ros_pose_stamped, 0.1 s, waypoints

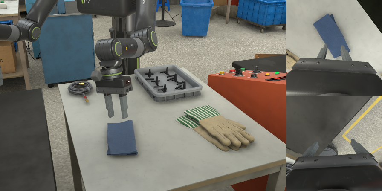R 640 -234 69, 0 0 -100, 0 -100 0, 110. L 675 394 79, 14 20 -97, -7 -98 -21, 44. Camera 1412 830 570, -81 -38 -45, -42 91 0
right_pose: {position: {x: 0.6404, y: -0.2342, z: 0.0695}, orientation: {x: 1.000, y: 0.000, z: -0.001, w: 0.001}}
right_gripper: {position: 0.1100}
left_pose: {position: {x: 0.6747, y: 0.3938, z: 0.0792}, orientation: {x: -0.991, y: 0.043, z: -0.069, w: 0.103}}
left_gripper: {position: 0.0438}

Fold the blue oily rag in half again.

right_pose: {position: {x: 0.6407, y: -0.2340, z: 0.0696}, orientation: {x: 1.000, y: 0.000, z: 0.000, w: 0.001}}
left_pose: {position: {x: 0.6599, y: 0.3911, z: 0.0757}, orientation: {x: -0.987, y: 0.115, z: -0.064, w: 0.096}}
